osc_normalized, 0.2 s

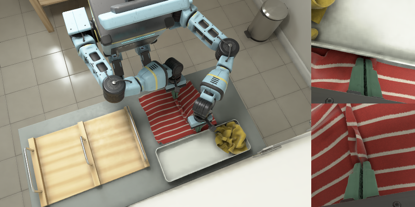R 425 115 24, 37 0 -93, -1 -100 0, 3. L 639 156 27, 26 0 -97, 0 -100 0, 2. Base. Camera 828 -200 1205, -32 16 -94, 35 93 4

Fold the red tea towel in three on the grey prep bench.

[-0.003, 0.003, 0.017, 0.000, 0.000, 0.000, 0.99, -0.002, 0.004, 0.013, 0.000, 0.000, 0.000, 1.00, 0.000, 0.000, 0.000]
